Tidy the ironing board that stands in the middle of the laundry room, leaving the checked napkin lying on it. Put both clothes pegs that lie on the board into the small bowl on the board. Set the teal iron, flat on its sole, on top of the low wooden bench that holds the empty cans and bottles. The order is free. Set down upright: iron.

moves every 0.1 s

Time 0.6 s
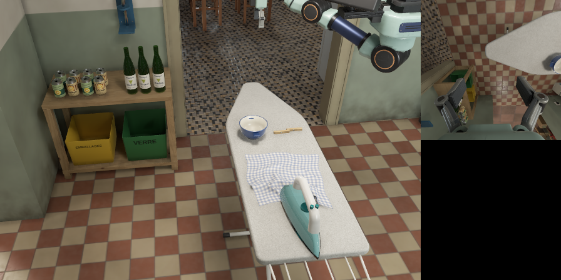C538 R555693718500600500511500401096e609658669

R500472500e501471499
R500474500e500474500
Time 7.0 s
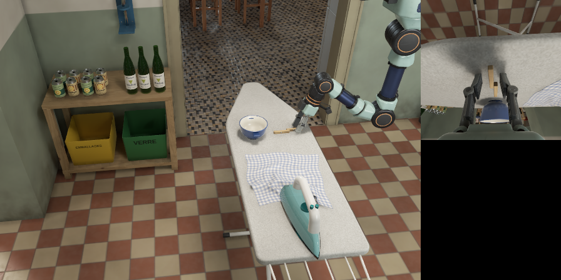C538 R593772616463593496510500401037e682755614

hold
R500500500500500500464
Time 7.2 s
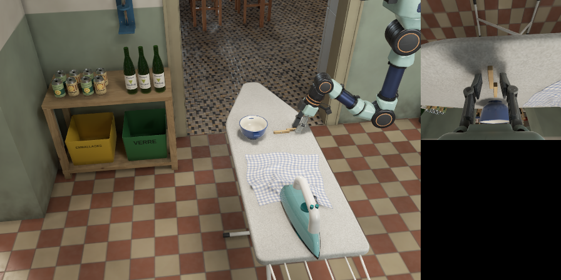C538 R593772616463593496510500401037e681755614

hold
hold
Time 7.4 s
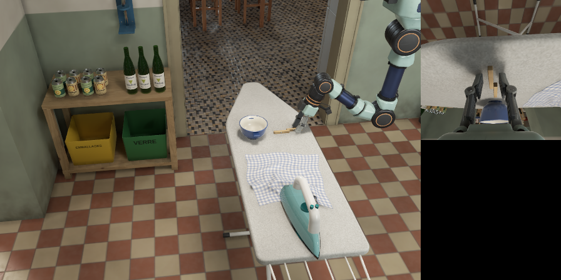C538 R593772616463593496510500401028e681755614

hold
hold
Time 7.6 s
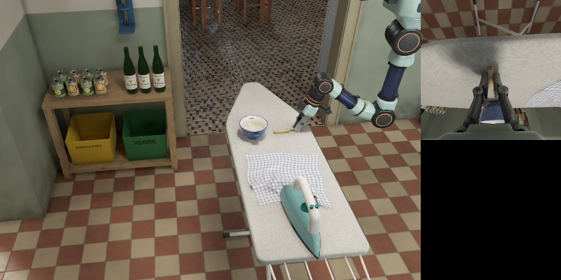C538 R593772616463593496510500401010e681755614

hold
hold
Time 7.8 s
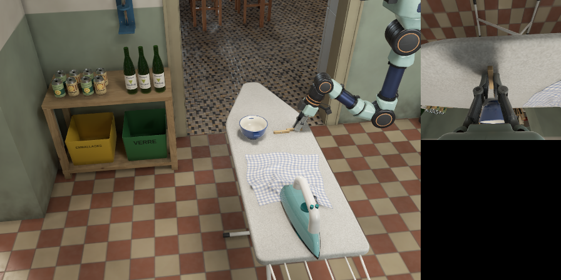C538 R593772616463593496510500401009e681755614

hold
R499488500
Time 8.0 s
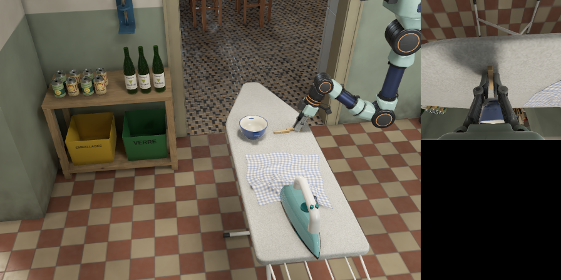C538 R593772616463593496510500401009e681755614

R496476500500501501500
R483468498500501504500
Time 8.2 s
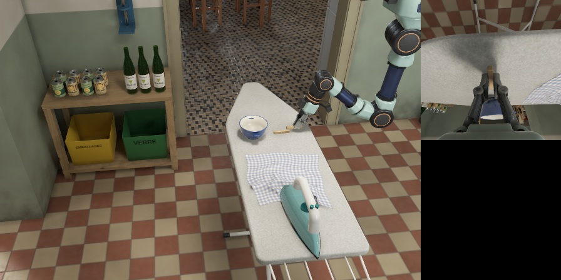C538 R592767616462593497510500400009e679755614

R470466496500500506500
R460466494499500507500
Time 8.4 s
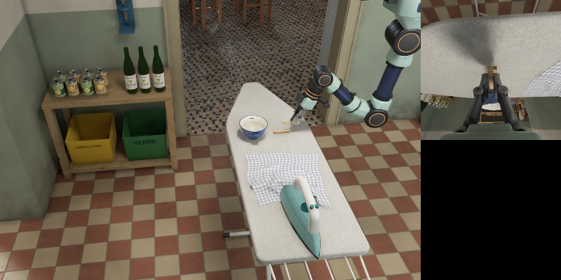C538 R587761616459591497509501400009e672754615

R457469493499500506500
R454478492
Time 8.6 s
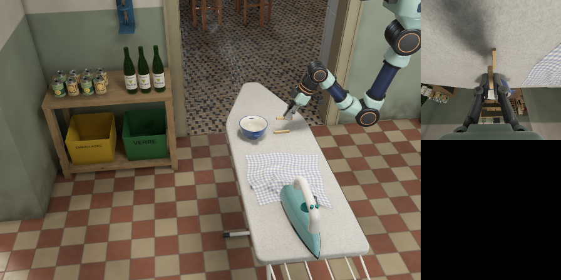C538 R580756615456589496509500400009e662753615

R452487492500500501500
R450495492500500498500
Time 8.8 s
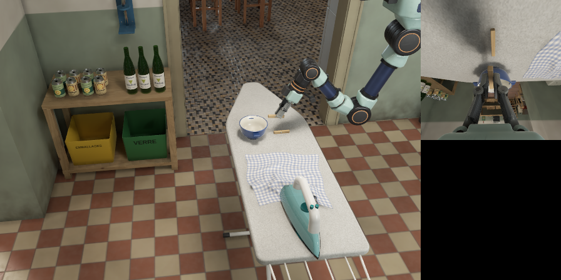C538 R568751613454589496509501400009e652750615

R451499492500500495500
R458500492500500495500
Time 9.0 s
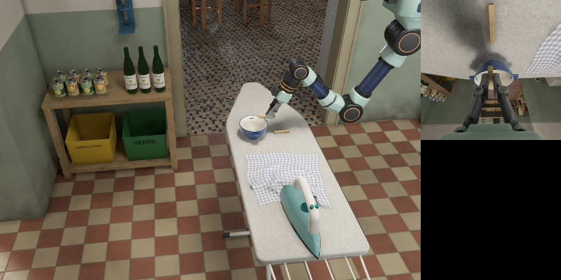C538 R561751612457590496509500400009e643746614

R465499492500500496500
R475499494500500497500
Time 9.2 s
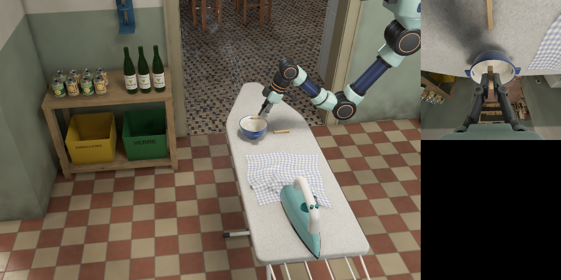C538 R551751610461592496509500400009e636742613

R482499496500500498500
R492500498
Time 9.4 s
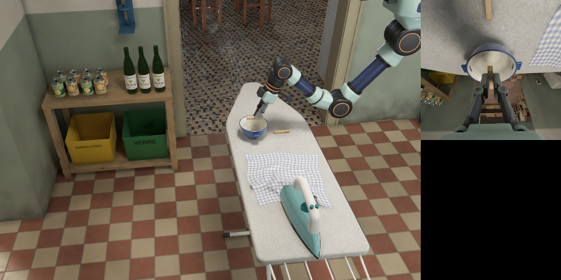C538 R547750609462593496509500400009e632739613

hold
hold
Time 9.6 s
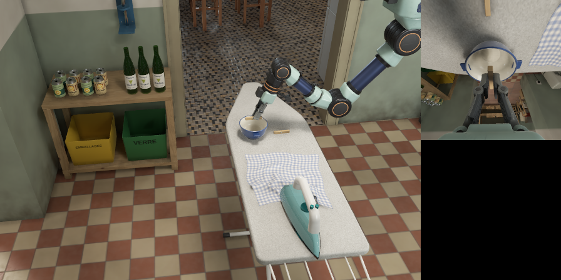C538 R546750609463593496509500400009e631739613

hold
hold
R500512500500499500500
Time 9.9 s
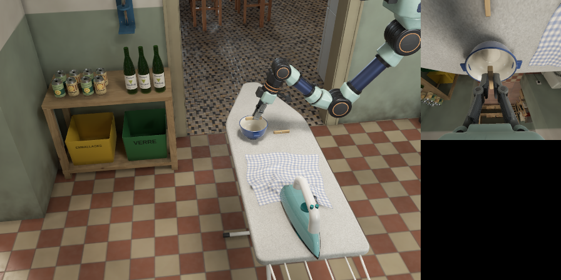C538 R546750609463593496509500400009e631739613

R500524500
R501532500
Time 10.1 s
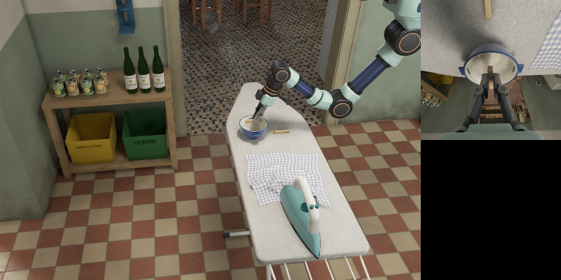C538 R546755609463593496510500401009e633740613

R500530500500500500500
R501527500
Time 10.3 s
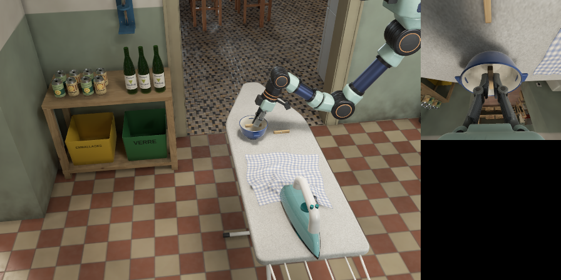C538 R546762609463593496510500401009e636742613

R500519500500500500513
R501510500
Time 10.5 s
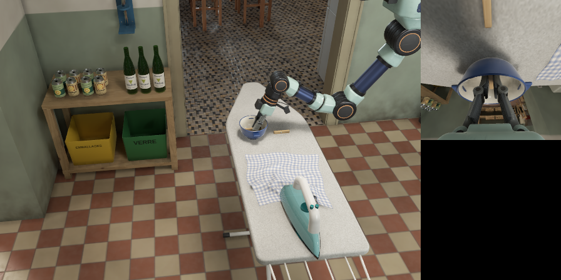C538 R546766609463593496510500401011e637743613

R500503500
hold
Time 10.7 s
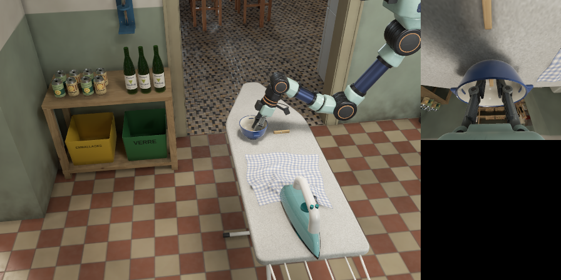C538 R546767609463593496510500401022e638743613

hold
hold
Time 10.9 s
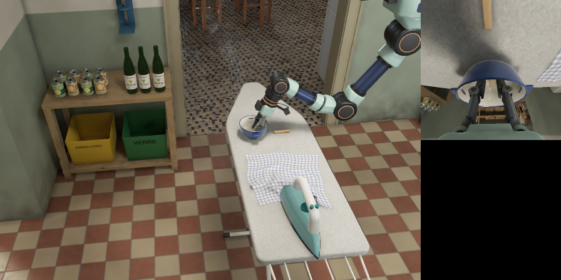C538 R546767609463593496510500401022e638743613

R499488500
R499475499501500501515
